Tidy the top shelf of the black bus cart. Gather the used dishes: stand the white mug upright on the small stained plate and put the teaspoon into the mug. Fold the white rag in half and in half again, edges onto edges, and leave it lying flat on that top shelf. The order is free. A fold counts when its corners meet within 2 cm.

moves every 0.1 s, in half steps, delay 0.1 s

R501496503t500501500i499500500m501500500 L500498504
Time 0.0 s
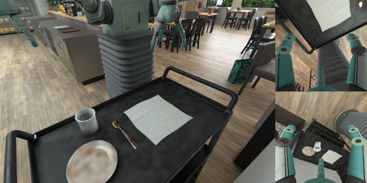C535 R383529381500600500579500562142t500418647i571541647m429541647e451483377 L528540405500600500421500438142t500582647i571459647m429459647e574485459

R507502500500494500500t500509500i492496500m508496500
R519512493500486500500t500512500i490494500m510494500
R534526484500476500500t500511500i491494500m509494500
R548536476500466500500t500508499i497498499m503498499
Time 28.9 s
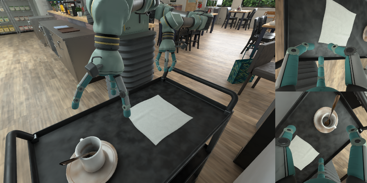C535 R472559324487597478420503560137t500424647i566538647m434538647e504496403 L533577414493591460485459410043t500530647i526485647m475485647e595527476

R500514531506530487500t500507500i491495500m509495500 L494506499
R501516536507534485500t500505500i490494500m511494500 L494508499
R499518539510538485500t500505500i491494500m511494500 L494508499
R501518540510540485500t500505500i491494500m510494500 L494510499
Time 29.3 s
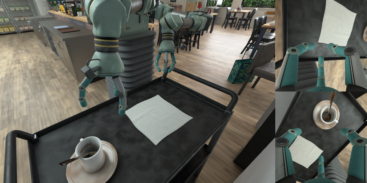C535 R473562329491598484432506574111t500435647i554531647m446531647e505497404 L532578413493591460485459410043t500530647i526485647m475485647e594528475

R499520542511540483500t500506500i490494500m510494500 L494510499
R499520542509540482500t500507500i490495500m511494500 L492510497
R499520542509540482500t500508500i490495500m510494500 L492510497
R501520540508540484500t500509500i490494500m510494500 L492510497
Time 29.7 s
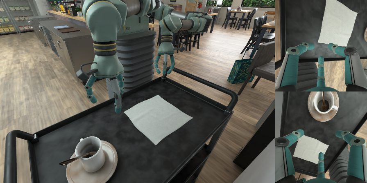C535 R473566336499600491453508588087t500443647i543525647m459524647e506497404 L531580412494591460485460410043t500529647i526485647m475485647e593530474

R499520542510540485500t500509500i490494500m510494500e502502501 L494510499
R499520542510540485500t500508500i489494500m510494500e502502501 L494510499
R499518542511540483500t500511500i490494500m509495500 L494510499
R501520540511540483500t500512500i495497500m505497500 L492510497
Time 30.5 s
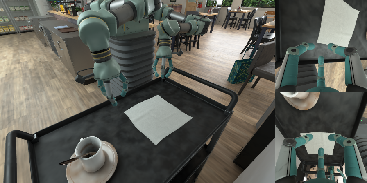C535 R474574350516599498502502600046t500465646i525515646m475514646e507499406 L529585411494591460485460410043t500529647i526485647m475485647e591533473

R498526544511540483500t500509498i493496497m507496497 L494510499
R500530549511540483500t500501501i507504502m493504502 L492510497
R499534551508540484500 L492514497
R500538552508538484500 L490512496
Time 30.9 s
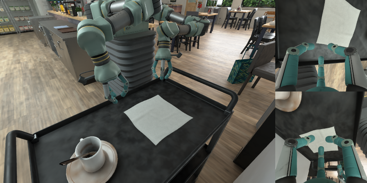C535 R475579358526597498526495596036t500471646i521512645m479512645e508501406 L528587410493591460485460410043t500529647i526485647m475485647e590534472

R499540554508538484500 L493514496
R500538552510538485500 L493512496
R500538549510536485500 L492512497
R501532543509532486500 L492510497
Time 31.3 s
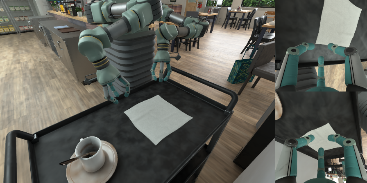C535 R475587367534594496547487587043t500470646i526515646m475515646e509506406 L527590409493591460485460410043t500529647i526485647m475485647e589536471

R499526535505526489500 L494508499
R500516523504518493500
R499506513
L499498502
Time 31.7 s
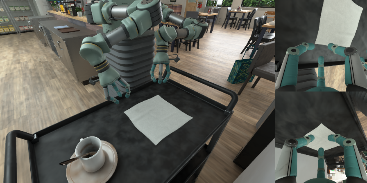C535 R476592372539592493559480578043t500470646i526515646m475515646e509509406 L526591408494591460485460410043t500529647i526485647m475485647e588537471

hold
hold
R513514501 L496516491
R527534498 L494534475
R544556497 L491556459
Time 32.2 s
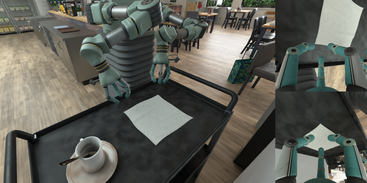C535 R477593372540592493559480578043t500470646i526515646m475515646e510512408 L526593407494591460485459410043t500529647i526485647m475485647e587539470

R550566496e519560531 L490566451
R543568499e511548521 L489570460
R529564499e500532504 L493566474
R512550500498500499500 L495552490
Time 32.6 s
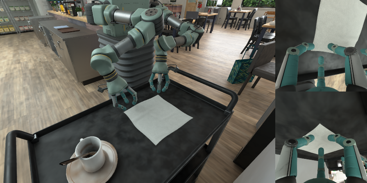C535 R485605371540592494559480578043t500470646i526515646m475515646e513520412 L524605399493592460485460410043t500529647i526485647m475485647e581547468

R503538502 L498538499
R499520502 L499520502
R499508502
L501504503
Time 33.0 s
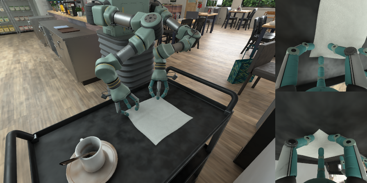C535 R486611371540591493559480578043t500471646i525515646m475515646e512523411 L524611398493591460485459410042t500529647i525486646m475486646e579550468

hold
Rt500499501
Rt500502501i498497501m503498501 Lt500496500i497500501m503500501
Rt500503501i497497501 Lt500495500i496501501m504501501
Rt500504500i497497500m504498500 Lt500495500
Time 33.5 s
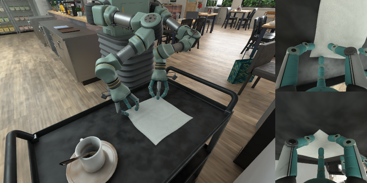C535 R486611371540591493559480578040t500472646i524515647m476514647e512523411 L524611399493591460485459410039t500527647i524487646m476487646e580550469

Rt500504500i496497500m505497500 Lt500495500i496501500m504501500
Rt500504501i496496500m505497500 Lt500495500i496501500m505501500
Rt500504501i496497500m505497500 Lt500495500i496501500m505501500
Rt500504501i496496500m505497500 Lt500495500i496501500m504501500
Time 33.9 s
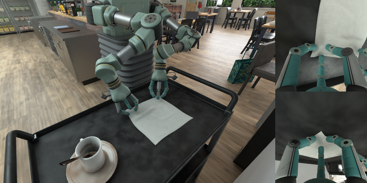C535 R486611371540591493559480578028t500478646i519512647m481511647e512524411 L524611398493591460485459410027t500521647i520490646m480490646e579551469

Rt500505500i496497500m505497500 Lt500495500i496501501m504501501
Rt500505500i496497500m505497500 Lt500495500m504501501
Rt500505500i496497500m505497500 Lt500495500i496501501m504501501
Rt500505500i496497500m505497499 Lt500495500i496502500m505501500
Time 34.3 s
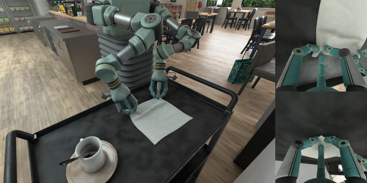C535 R486611371540591493559480578016t500485646i514509647m487508647e512524411 L524611398493591460485459410017t500515647i515492647m485493647e579551469

R499498502t500505500i496497500m505497499 Lt500495500i495502500m505502500
Rt500505500i496497500m505497500 Lt500495500i495502500m505502500
Rt500505500i496497500m504498500 Lt500495500i495502500m505502500
Rt500505500i495497500m504497500 Lt500495500i495502500m505502500
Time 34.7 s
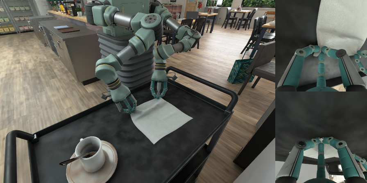C535 R486612371540591493559480578004t500491647i509506647m492505647e512524411 L524612398493591460485459410005t500509647i510495647m490496647e579551469

Rt500505500i495496500m505497500 Lt500494500i495502500m506502500
Rt500506499i494495499m506497499 Lt500493499i494503499m506502499
Rt500502499i498498498m507496499 Lt500498499i498501499m507503499
Rt500513493i485490490m515491490 Lt500495497i495503497m505502497
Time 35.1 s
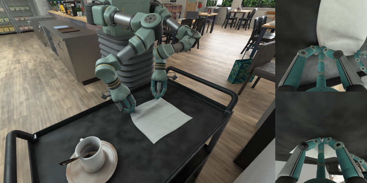C535 R486611371540591493559480578001t500492648i508506649m493504649e512524411 L524611398494591460485459410002t500507649i509495649m492496649e580550469

Rt500522486i473483479m526485479 Lt500485492i483510490m517509489
Rt500523486i472482478m527484477 Lt500476486i472516480m527514479
Rt500522487i473483480m525485479 Lt500470480i466520471m533518470
Rm526485479 Lt500471480
R499498502t500522486i472483479m526484478
Rt500523486i472482478m527484477
Ri471482477 L499500502
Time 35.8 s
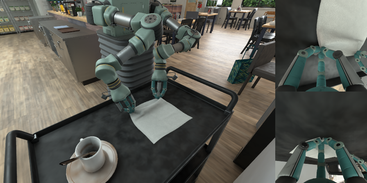C535 R486612371540591493559480578000t500494647i507506648m495503648e512524411 L524611398494591460485459410000t500506648i509495648m494498648e580551469

R499500502t500524485m528483476 L499502502
Ri470481476m529483475
Rt500524484i470481475
Rt500527482i467480472m531481471
Rt500528481i466479470m533481469
R499502502 L499504502
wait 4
L499506502
hold
R499500502 L499502502
R499486502 L499488502
R499470502 L499472502
R499452502 L499454502
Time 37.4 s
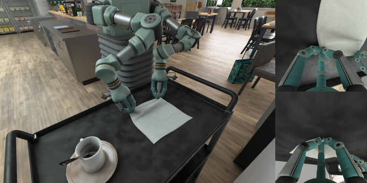C535 R486611371540591494559480578000t500494647i507506648m495504648e512523411 L524611398494591460485460410000t500506648i509494648m494498648e580550468

R499444502 L498444503
R500446504 L498446503
R498454503 L498452503
R499470502 L501470503
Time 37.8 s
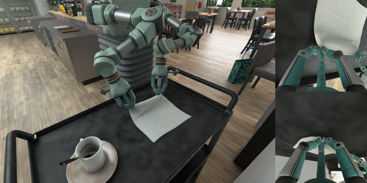C535 R486602371540591493559480578000t500494647i507506648m495504648e513516412 L524602398494591460485459410000t500506648i509494648m494498648e581544467

hold
hold
hold
hold
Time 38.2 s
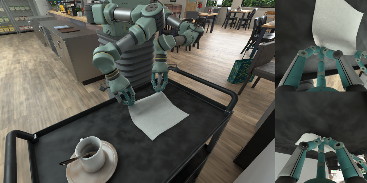C535 R486600371540591493559480578000t500494647i507506648m495504648e513514412 L524600398493591460485459410000t500506648i509494648m494498648e582543467

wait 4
R497498501
hold
hold
hold
R492476502 L491476499
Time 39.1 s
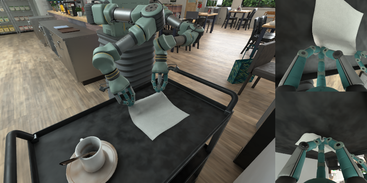C535 R486600371540591493559480578000t500494647i507506648m495504648e513514412 L524600398493591460485459410000t500506648i509494648m494498648e582543467

R486454500 L483452497
R476424497e486434484 L474424493
R470410495 L468410494
R467400493 L465400492
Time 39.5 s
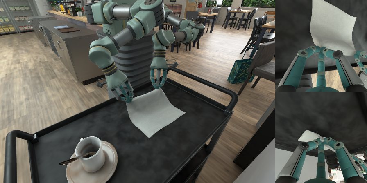C535 R482589370540591493559480578000t500494647i507506648m495504648e511505410 L520590397493591460485459410000t500506648i509494648m494498648e580536463

R467398493 L463398491
R468396494 L463396491
R468396494 L465396492
R467396496 L465396492
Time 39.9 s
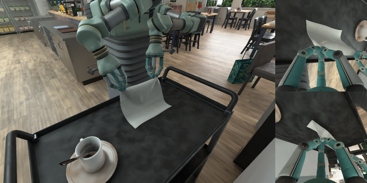C535 R477572369540591493559480578000t500494647i507506648m495504648e507489408 L514572395494591460485459410000t500506648i509494648m494498648e577523457

R467398496 L465396492
R467398496e464418508 L465400492
R470404495e465424511 L468404491
R474418496 L473418495
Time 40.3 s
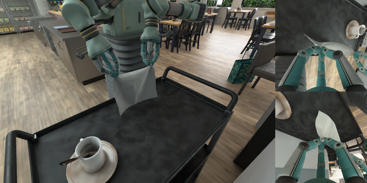C535 R471554368540591493559480578000t500494647i507506648m495504648e500474410 L508554394494591460485460410000t500506648i509494648m494498648e571511452

R481436497 L481434497
R488462500 L488462500
R496482502
R501494503
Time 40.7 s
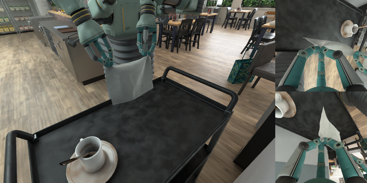C535 R468546367540591493559480578000t500494647i507506648m495504648e497468411 L505546393494591460485460410000t500506648i509494648m494498648e568504451

L501496503
hold
hold
hold
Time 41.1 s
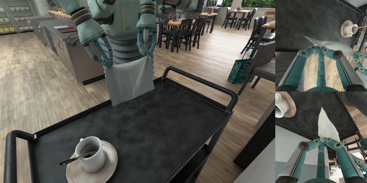C535 R468546367540591494559480578000t500494647i507506648m495504648e497468411 L505546393494591460485460410000t500506648i509494648m494498648e568504451

hold
R502496504
hold
hold
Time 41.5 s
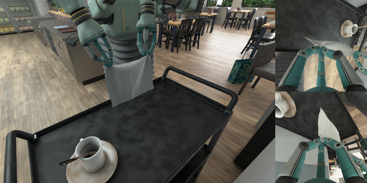C535 R468546367540591493559480578000t500494647i507506648m495504648e497468411 L505546393494591460485460410000t500506648i509494648m494498648e568504451

hold
hold
hold
hold
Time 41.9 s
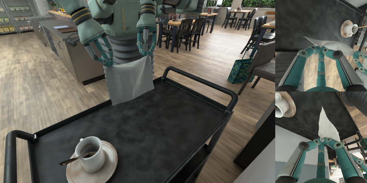C535 R468546367540591493559480578000t500494647i507506648m495504648e497468411 L505546393494591460485460410000t500506648i509494648m494498648e568504451

hold
hold
hold
hold
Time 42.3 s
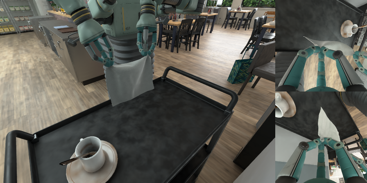C535 R469546367540591493559480578000t500494647i507506648m495504648e497468411 L505546393494591460485460410000t500506648i509494648m494498648e568504451

hold
R506514494 L506514494
R512530484 L514530485
R519544477 L520546475
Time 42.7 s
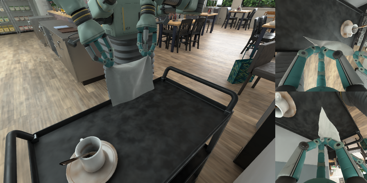C535 R469548366540591493559480578000t500494647i507506648m495504648e498470410 L506548392494591460485459410000t500506648i509494648m494498648e568506451

R523548474 L524550473
R524552473 L524552473
R524554473 L524554473
R523556472 L524556473e500550500
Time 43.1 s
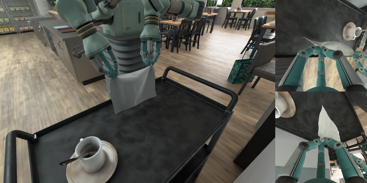C535 R473558360540591494559480578000t500494647i507506648m495504648e500479406 L510558386494592460485460410000t500506648i509494648m494498648e569513451

R523556472 L524556470e499554502
R524558470 L524558470
R525556468 L525556468
R525560468 L525560471
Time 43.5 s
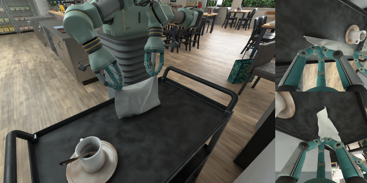C535 R477568354540591494559480578000t500494647i507506648m495504648e502490403 L514568380493592460485460410000t500506648i509494648m494498648e569521451

R524560470 L525560471
R525558471 L524558470
R525556471 L525558468
R526556469 L525558468
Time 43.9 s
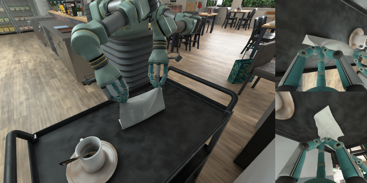C535 R482580348540591494559480578000t500494647i507506648m495504648e503501401 L518580374493592460485460410000t500506648i509494648m494498648e567528451

R525556468 L526556469
R523552472 L523552472
R519542477e495546492 L519544477
R513524487e496524495 L513526487
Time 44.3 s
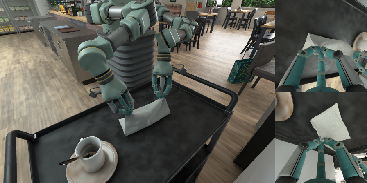C535 R486590343540591494559480578000t500494647i507506648m495504648e503511399 L522590368493592460485460410000t500506648i509494648m494498648e564534451

hold
hold
hold
hold
